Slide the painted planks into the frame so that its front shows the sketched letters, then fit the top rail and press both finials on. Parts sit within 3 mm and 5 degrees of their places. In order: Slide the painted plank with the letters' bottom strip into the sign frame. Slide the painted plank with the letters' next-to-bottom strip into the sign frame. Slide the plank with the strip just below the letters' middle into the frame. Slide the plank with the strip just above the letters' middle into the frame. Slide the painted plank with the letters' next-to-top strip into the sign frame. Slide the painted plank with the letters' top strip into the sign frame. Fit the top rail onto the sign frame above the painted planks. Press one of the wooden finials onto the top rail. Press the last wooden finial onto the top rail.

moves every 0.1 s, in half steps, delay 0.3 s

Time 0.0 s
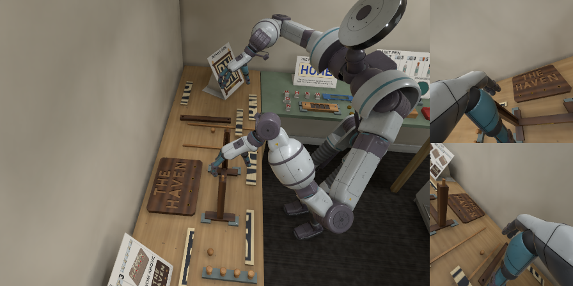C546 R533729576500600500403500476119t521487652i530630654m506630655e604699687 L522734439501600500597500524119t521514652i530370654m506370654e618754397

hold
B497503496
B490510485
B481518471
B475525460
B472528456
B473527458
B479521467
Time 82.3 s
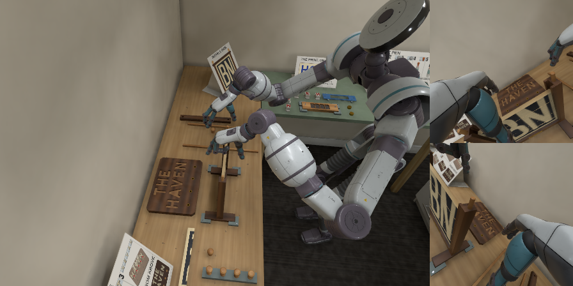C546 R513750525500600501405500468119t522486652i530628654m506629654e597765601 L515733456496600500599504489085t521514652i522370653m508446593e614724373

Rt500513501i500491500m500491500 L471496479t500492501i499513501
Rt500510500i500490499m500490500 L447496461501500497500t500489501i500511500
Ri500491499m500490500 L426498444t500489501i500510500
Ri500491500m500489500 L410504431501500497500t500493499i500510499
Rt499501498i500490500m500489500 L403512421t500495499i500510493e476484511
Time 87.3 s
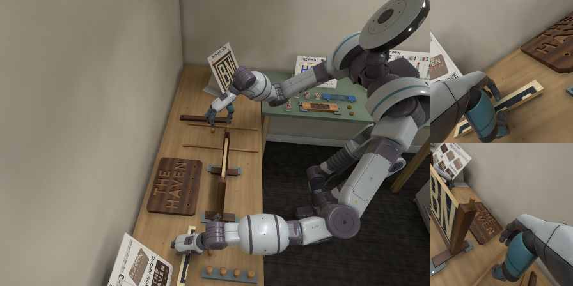C546 R513750525500600501405500468060t521518653i529598654m506598654e597765601 L477806383500600500599500490012t525465632i528419635m508446583e615738381

Lm500498499
hold
hold
hold
R501490490t500504500i500497500m500497500 L504486499500502507500
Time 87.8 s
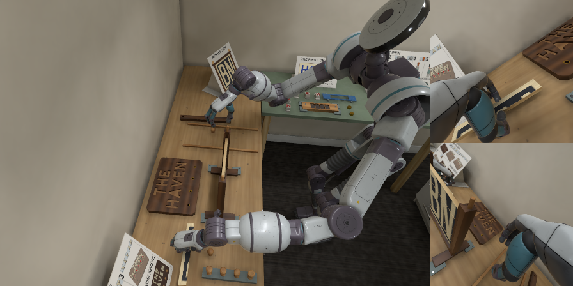C546 R513750525500600501405500468060t521518653i529598654m506598654e597765601 L477802383500600500599500490013t525465633i526419635m508445579e615737380

R498476479498500497500t500508500i500493500m500493500 L508470497502504513500
R495452465496498491500t500511500i500490500m500490500 L522444490506510520500e555490456
R490434449496496483500t500511500i500489500m500490500 L536422485508518526500
R487414434494496477500t500501500i500499500m500499500e414420452 L554404480508524530500
R487406424490496471500t501512498i500492499m500496499e404386480 L565396482508526530500
R497404420488502472500t501500500i500498500m500498500e408372497 L573390487508528530500
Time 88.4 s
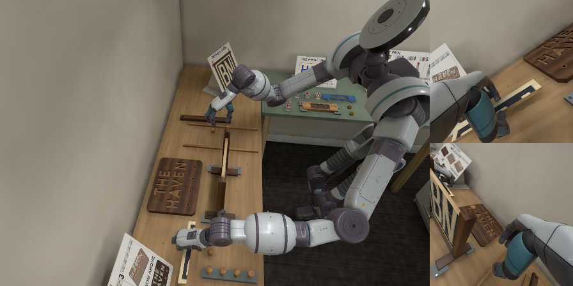C546 R513743520505600498406504467043t521527653i529590654m506590654e589760593 L480793382489599502598511485013t525465633i526419635m508444579e626735372

R510412414489510476500t500502500i500497500m500496500e424376498 L577392496507528532500
R523426405492518488500t500503500i500498500m500499500e438384498 L581402506504526534500
R529434401498526501500t499499500i501500500e446384495 L582406510503524537500e601470461
R528452409503526508500t500502500i500499500m500499500e456394489 L574426517504520534500e591476470
R520464422506524513500t501509498i500493499m500496500e465402480 L563444522503514529500e578492483
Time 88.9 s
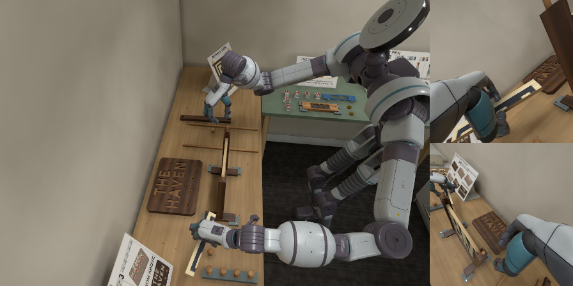C546 R514718495527596490407523470030t522533653i529583654m506585654e567728590 L498763380460591513582542462013t525465633i526420635m508444579e653728356

R511472430507524514500t500499500i500500501m500499500e472412469 L555456528502510528500
R505476429507522514500i500502501e477434448 L552462535503508529500
R501478430507520514500e482452427 L551468540504504531500t501483494i504519490m500500499
R498480426510518515500e487460420 L551476543504502531500
R497478427510516515500e490454417 L552476545504500531500
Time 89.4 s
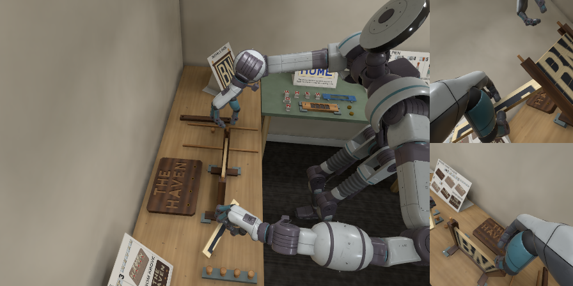C546 R518709476516598491402515491024t522537652i530580655m506583654e558703581 L513747386440577519564561453013t525465633i526420635m508444579e675726352

R494484434508514512500e491444433 L549482551507498532500
R492486442507510510500e494432451 L547486560510496532500
R491488448506508508500e497424456 L545490564512494533500
R493490457e499436467 L539492565512494533500
R495494472502502503500e500456483 L533494567513494530500
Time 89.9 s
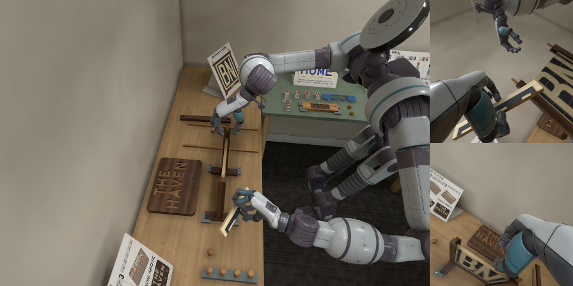C546 R517704456503600498400503508030t521533653i530583655m506584654e555689563 L527740401419554522542580457013t525465633i527420635m508444578e691751367

R497498481e501470490 L528496570515492526500
R495496486e500474493 L523494574516492528500e506596645
R498498494e501486497 L517494585519492528500e498586651
L509490595522490529500e490576661
L496484602522490526500e475564667
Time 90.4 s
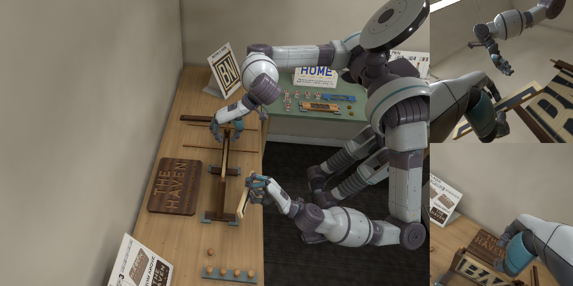C546 R515702448500600501401500510030t521533653i530583655m506584654e555677556 L536736419406527520521593471013t525465633i527420635m508444578e696782402

L479476606521492524500e458550659
L461466603522492522500e439536642
L445458597518494517500e421524626
L434452585515496512500e412512603
L433452569509498506500e413502568
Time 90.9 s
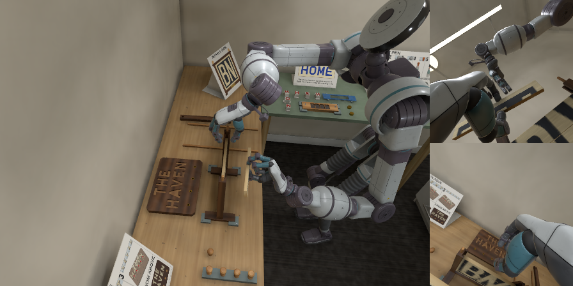C546 R515702448500600500401500510030t521533653i530583655m506584654e555676557 L532729446401501515500600491013t525465633i527420635m508444578e688798443

L444458550504498502500e428496536
L460472530503500501500e451496514
L478484515e473496499
L492496503e491498494
Le498500494
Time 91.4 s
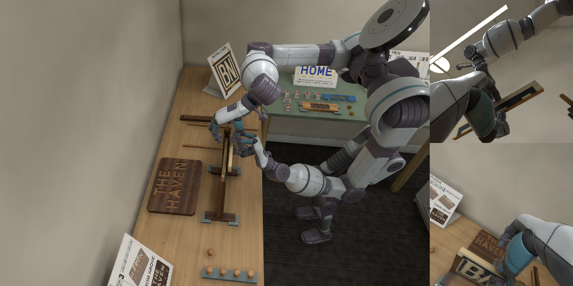C546 R515702448500600500401500510030t521533653i530583655m506584654e555676557 L518718462401494512494600499013t525465633i527420635m508444578e668799461

hold
hold
hold
R502510499498500501500e499500503
R503524498496500501500t500501501i500497500m500499501e499496513
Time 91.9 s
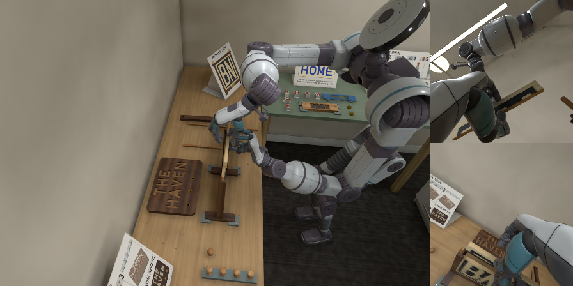C546 R515702448500600500401500510030t521533653i530583655m506584654e555676557 L516717463401494512494600499013t525465633i527420635m508444578e666798460

R506540498496500501500t500504501i500493500m500496501e499486520
R506550498496500501500e499492520
R504544499t500506500i500493500m500494500
R500532500t500506500i500493500m500494500 Lt503483494i503520489
R499514498t500506500i500493500m500494500
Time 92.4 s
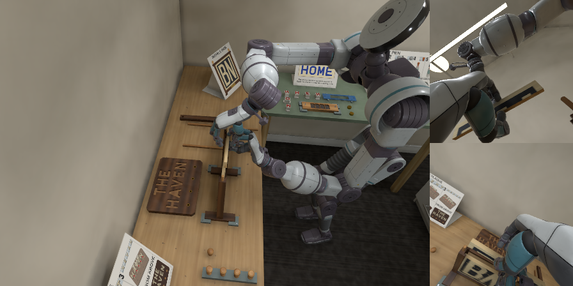C546 R516710447499600498401500511023t522536654i530577655m506580655e555675560 L516717463401494512494600499013t525465633i527420635m508444578e666798460

Rt500505499i500493499m500494499
Rt500501499i500498499m500494499
Rm500495500
Ri500497499m500501500
Rt501508498i500493498m500500499
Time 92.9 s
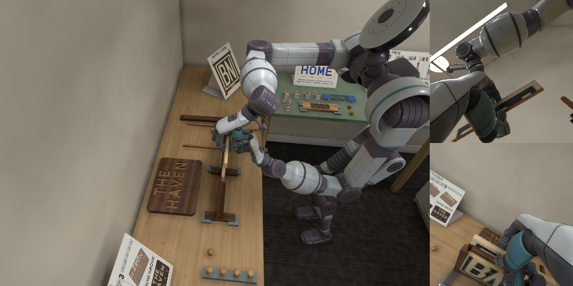C546 R516714447500600497401500511010t521540653i530570655m506571654e555677560 L516717463401494512494600499013t525466633i527420635m508444578e666798460

Rt501514496i500490497m500497498
Rt502518495i499488496m500495498
Lt501487496i502515493
Lt500496499i500506498
Lt500501500i500500501
L502500499i500499500
L503500498i500501499
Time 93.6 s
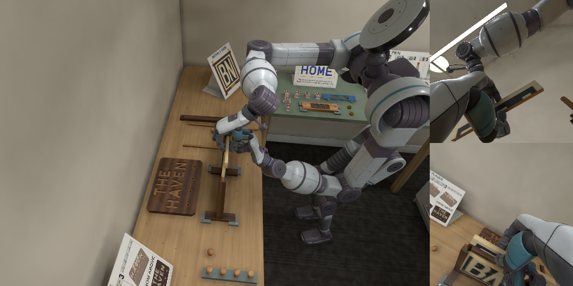C546 R516714447499600497401500511007t521542653i529569655m506570654e555677560 L516717463401494512494600499014t525466633i527420635m508444578e666798460

R501500502 L513500498i500501499
L525502498t500502500i500499499
L542506494498502497500t500507502i500494499m500501502
R500500500 L553516486494508492500t499510501i498490499m500501507
R501506497 L556536472491516487500t499507500i498492500m500501510
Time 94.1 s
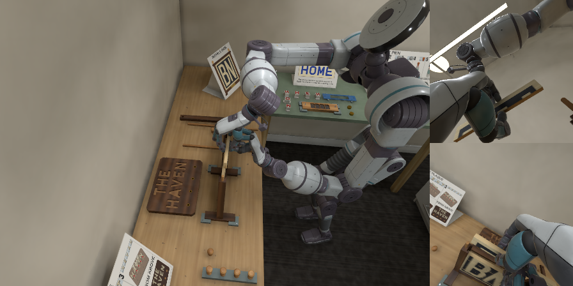C546 R516714447500600497401500511007t521542653i529569655m506570654e555677560 L518717463401494512494600499016t525467633i527418635m508444578e669799460

R501514497 L551558461488524482500t499502498m500501509e576476348
R497526499503500501500 L540572449486530476500t499500499m500500507e568462340
R496538501 L532580440485534471500e555452349
R494546502504502499500 L522584429487536466500m500499503e538446366
R495548503 L513584419489536462500e520440373
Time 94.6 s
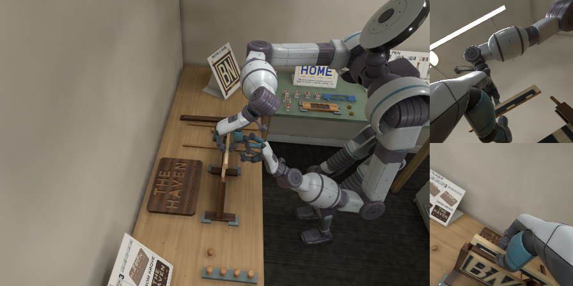C546 R516717447499600498401500511007t521542653i529569655m506570654e555679561 L532729455404510528508599490028t524476633i525408635m508446590e687794428

R497538502503500501500 L502576410493534457500e498434376
R498530501 L491570405495532453500e482424373
R498514501 L479556401496526452500e467406361
L469546393497518449500
R500500500 L459538393496510447500
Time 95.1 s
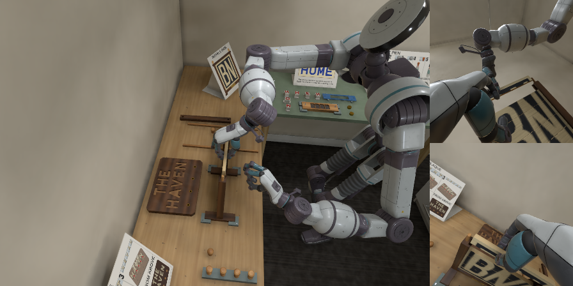C546 R515728448499600500401499511007t521542653i529569655m506570654e555683560 L535754432431547555540588474029t524476633i525408635m508445593e691779395

L449526392494502448500
L443522398491494451500e434372402
L442518407486488454500e435376418
L442516418482482459500
L447518432479480466500
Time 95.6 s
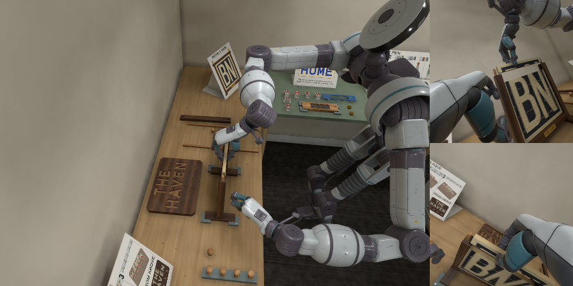C546 R515728448499600500401499511007t521542653i529569655m506570654e555684560 L524764404462575555574560469029t524476633i525408635m508445593e676749365

L449520443477480472500
L451526453474480476500
L453534462474480479500
L455542470472480480500
L458554477468480481500
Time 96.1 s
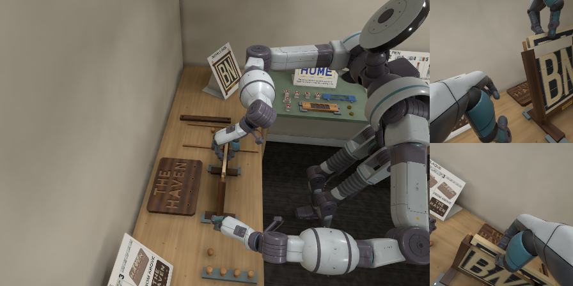C546 R515728448499600500401499511007t521542653i529569655m506570654e555684560 L511771386479592534592530476029t524476633i525408635m508445593e660729355

L460568484468480481500
L468578492471484481500
L479584502474488483500
L488572508479492487500
L495550511489498491500
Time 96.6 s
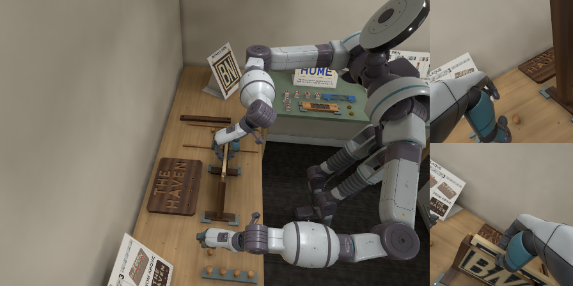C546 R515728448499600500401499511007t521542653i529569655m506570654e555684560 L503786378493599510599509487029t524476633i525408635m508445593e645729359

L497526509495500496500
Rt501516495i500487495m500496498
hold
hold
hold
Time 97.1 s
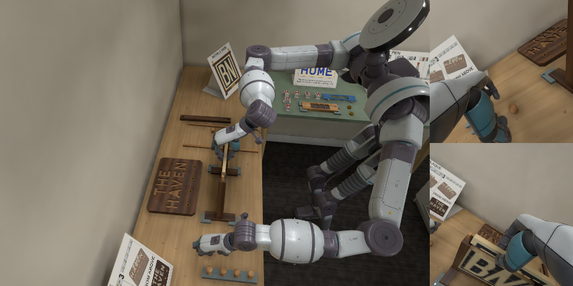C546 R515728448499600500401499511007t521542653i529569655m506570654e555684560 L502797378500600500600500490029t524476633i525408635m508445593e640733363

hold
hold
R500500500502502503500
R497502499502502506500 L501500502
R499510498500502507500
R500522500
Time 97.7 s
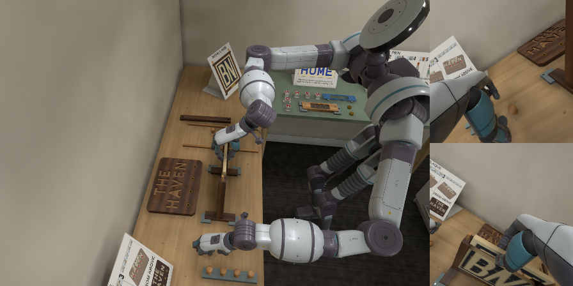C546 R515728448499600501401498512007t521542653i529569655m506571654e555684560 L502797378499600500599501490029t524476633i525408635m508445593e640733363

R500528500
R498526501501500502500
R500526500e500506500
R500526500
R500522500
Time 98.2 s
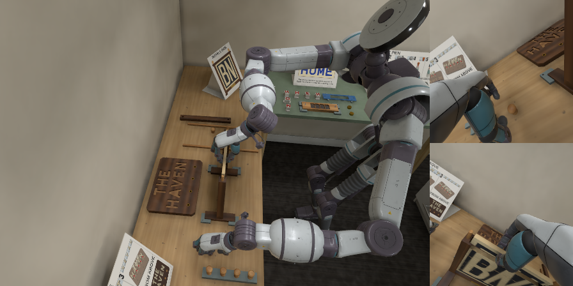C546 R515733448495600501401495513007t521542653i529569655m506570654e555687560 L502797378499600500599501490029t524476633i525408635m508445593e641733363

R500518500
R500510500
hold
hold
Rt501512497i500491497
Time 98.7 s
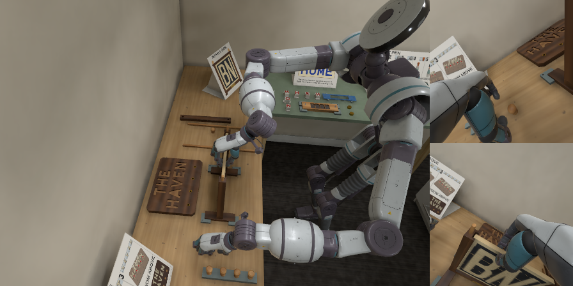C546 R515738448495600501401494513007t521542653i529569655m506570654e555689560 L502797378499600500599501490029t524476633i525408635m508445593e641733363

R500500500t500504499i500497499m500499499
Rt500499500i500501500m500501500
R500498500t500501500i499500500m501500500
R500488500t500500499i500500499m501500500
R498474501m500501500
R496454508499504498500t500498500i500502500m499503500
R492442520499508496500t500494500i500508500m499507500e498466508 L500500500
R479444551499514488500t501489500i500513500m500509500e497466528
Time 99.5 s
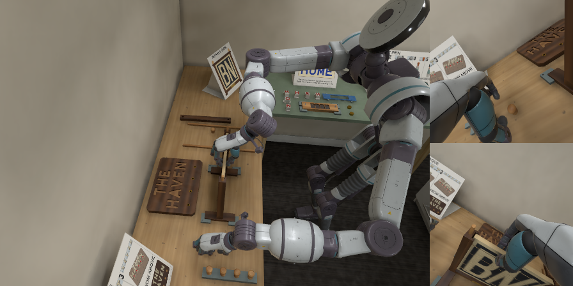C546 R515736448495600501401495512010t521540653i529571655m506572654e555687560 L502797378499600500599501490029t524476633i525408635m508445593e641733363

R465456581500518483500t501488500i500513500m500511500e497470550
R458476606499522481500t501490500i500512500m500511500e499462570
R454490618499526481500t500491500i500510500m500511500e502470578
R456504621498528482500t500493500i501508500m500509500e506496580
R461520621497530485500e508516579
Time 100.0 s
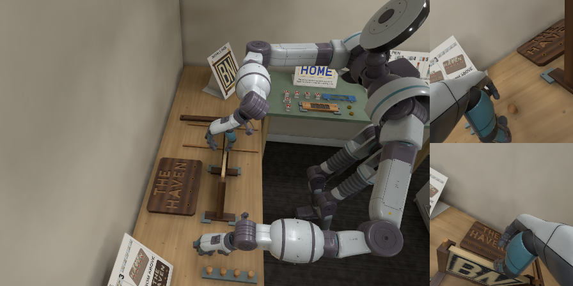C546 R507723467507600500404506528041t522526653i529588655m505587654e555679570 L502797378499600500599501490029t524476633i525408635m508445593e641733363

R462528619498530489500t500499500e510520580
R467538619497532492500e514526578
R470540617497534495500e516514574
R475544616498534497500e519494574
R481552614501536497500e519502571
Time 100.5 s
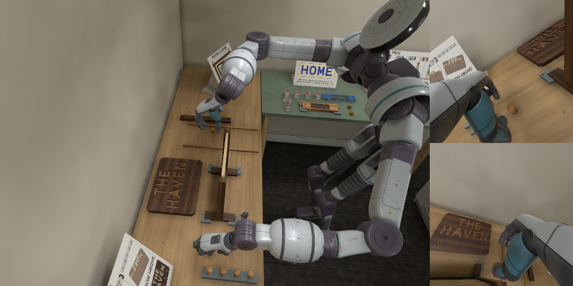C546 R498730499517598493418518554052t521521653i530594655m505594654e557682592 L502797378499600500599501490029t524476633i525408635m508445593e641733363

R482552613502536499500e520518566
R486560611504538502500e524530564
R487560610505538504500e525528558
R492562609505536504500e526532553
R494564610505536504500e526532550
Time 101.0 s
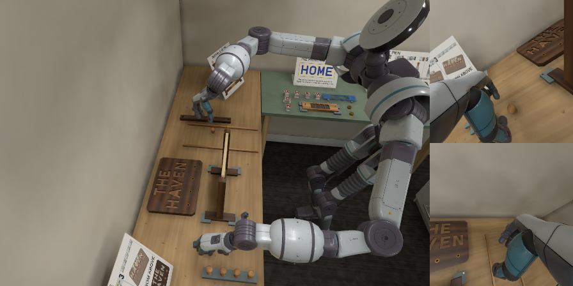C546 R492744529513598488440518578052t521521653i530594655m505594654e563685611 L502797378499600500599501490029t524476633i525408635m508445593e641733363

R498566608508536504500e526530545
R500570604508536504500e524530542
R502570603508534504500e523530538
R506572602509534503500e523530535
R509574600509532503500e524530532
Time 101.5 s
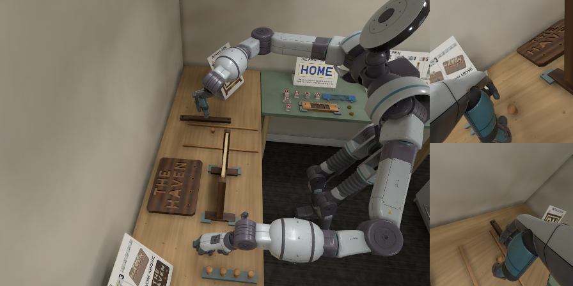C546 R491762558506599489469512594052t521521653i530594655m505594654e570694624 L502798378499600500599501490029t524476633i525408635m508445593e640733363

R514580596509530503500e525534529
R517580593509528503500e525534526
R520582588508526502500e524534525
R524580575508522502500e523532520
R525570558506516501500e521528517
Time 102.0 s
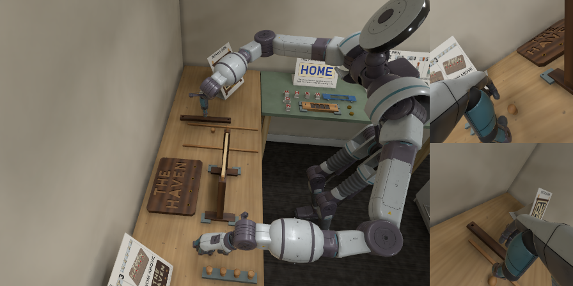C546 R494783584501600496497504600052t521521653i530594655m505594654e577702633 L502797378499600500599501490029t524476633i525408635m508445593e640733363

R519546538503510501500
R515532522
R506514506
hold
R500500500
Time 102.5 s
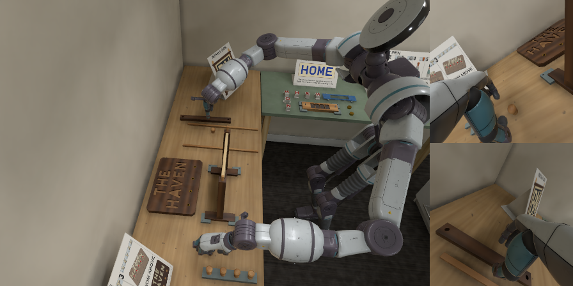C546 R499796596500600499508501600052t521521653i530594655m505594654e582709638 L502797379499600500599501490029t524476633i525408635m508445593e640733363

hold
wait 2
R499510498501500502500
R497520495
R497534495
R498540497502500499500t500502500i500498499m500499500
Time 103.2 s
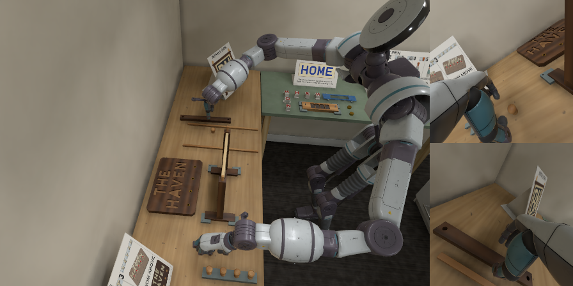C546 R499798596500600500507500600052t521521653i530594655m505594654e582709638 L502797378499600500599501490029t524476633i525408635m508445593e640733363

R500536500t500506500i500494499m500495500
R500520500t500509500i500491500m500492500
R498506497t500510500i500490500m500490500
R499502496t500510500i500490500m500489500
Rt500496500i500490500m500489500
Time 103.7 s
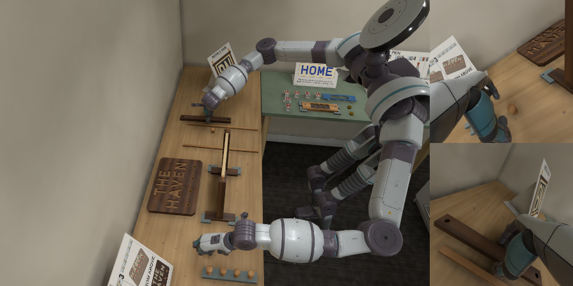C546 R499806596500600500507499600039t521528653i530587654m505588654e581714634 L502797378499600500599501490029t524476633i525408635m508445593e640733363

R501502497t500502499i500498499m500500499
Rt501516496i499494497m501499498
Rt502529493i499490496m501498498
Rt503528492i499485496m500494498
R500498500t503527492i500483495m500491497
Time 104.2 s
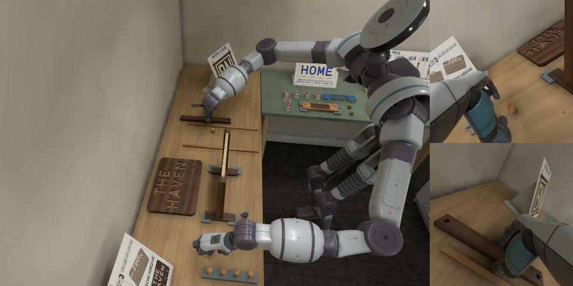C546 R499806595500600500507500600032t521530653i530582654m506583654e581714634 L502797378499600500599501490029t524476633i525408635m508445593e640733363

R499490503i500482495
R498478501e498484508
R500460500e498476511
R502448499e501474512
R500452500
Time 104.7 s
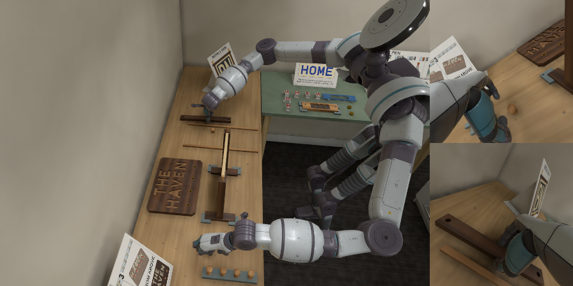C546 R498803595500600501507499600030t521532653i530583654m506583654e581713635 L502797379500600500599500490029t524476633i525408635m508445593e640733363

R500470500
R502490499500500500500
hold
hold
hold
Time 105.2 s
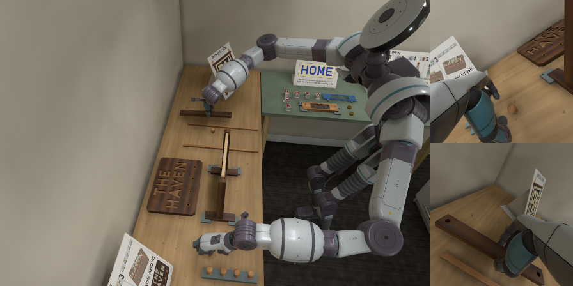C546 R499795595500600500507500600030t521532653i530582654m506583654e581708637 L502797378499600500599501490029t524476633i525408635m508445593e640733363

R501486497500496500500
R501472490500490500500
R501454473500480500500
R503442450499470498500e494468506
R501430427497462499500e490464499
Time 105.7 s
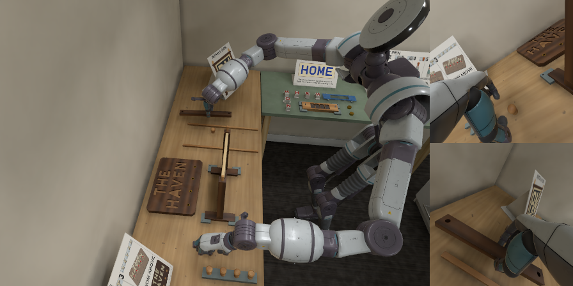C546 R499792594500600501504499600030t521532653i530583654m506583654e581707638 L502797378499600500599501490029t524476633i525408635m508445593e640733363

R502426410497456499500e484462491
R501424401499454498500e479462483
R499428399499454498500e476466475
R498430397499456498500e477466472
R497428399497458499500e474464469
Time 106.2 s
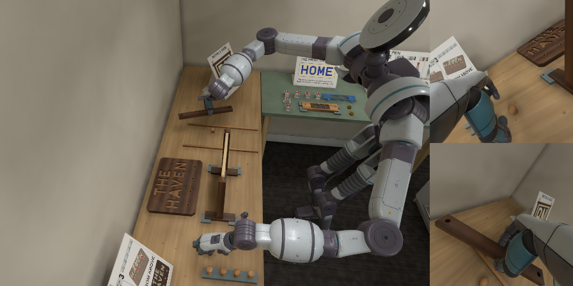C546 R499773572501600500465501594030t521532653i530583654m506583654e578698636 L502798378500600500599500490029t524476633i525408635m508445593e640733363

R498432397497458499500e475468466
R497430399497458499500e475468464
R497426399497460499500e474464457
R501430398499462498500e474466457
R504430398498464501500e474466455
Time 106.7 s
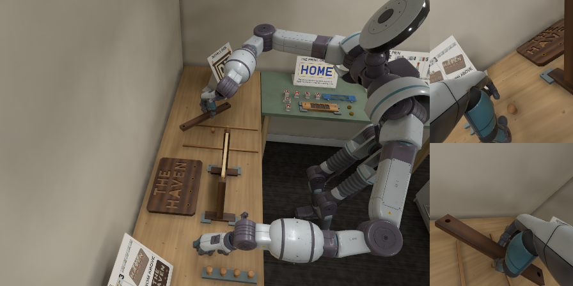C546 R498756547502600499434502575030t521532653i530583654m506583654e571689627 L502797378499600500599501490029t524476633i525408635m508445593e640733363

R504430398498466501500e476466454
R507430399498468501500e477464448
R510432397498468501500e479466447
R514434396497470502500e479468444
R519438396498474501500e480470441
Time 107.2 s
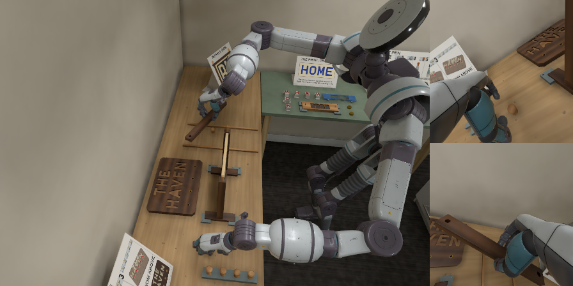C546 R499737520502600500413502550030t521532653i530583654m506583654e564679614 L502797378500600500599500490029t524476633i525408635m508445593e640733363

R525442394498476501500e481472436
R528444392497478502500e483472432
R535454392497480502500e485478431
R538464392497480502500e486480430
R542478397497482502500
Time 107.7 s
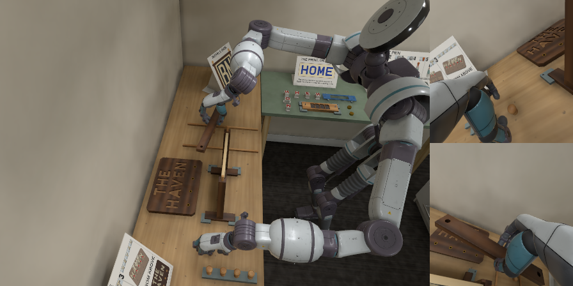C546 R506720488501600499403501525030t521532653i530583654m506583654e559671597 L502797378500600500599501490029t524476633i525408635m508445593e640733363

R539492408497486502500
R530512437498490501500
R517524464498492501500
R507526486
R502518499e500506500
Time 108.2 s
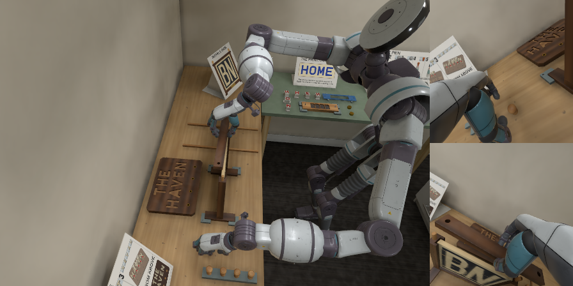C546 R515717466500600498401500513030t521532653i530582654m506583654e556669579 L502797378499600500599501490029t524476633i525408635m508445593e640733363

R499508503e501498504
hold
R502500499
hold
hold
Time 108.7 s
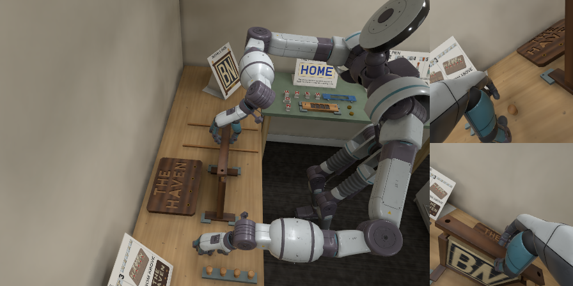C546 R516721464500600497401500511030t521532653i530583654m506583654e555671579 L502798378500600500599500490029t524476633i525408635m508445593e640733363

hold
R500502500
R502506499498500501500
R503508498
R504510499
R503510501
R503512501
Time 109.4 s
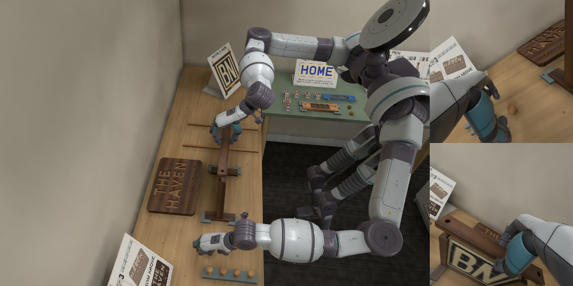C546 R516722464499600497401500511030t521532653i530583654m506583654e555672579 L502797378499600500599501490029t524476633i525408635m508445593e640733363

R502512499
R500512500
R500510500501500502500
R500510500
R500510500
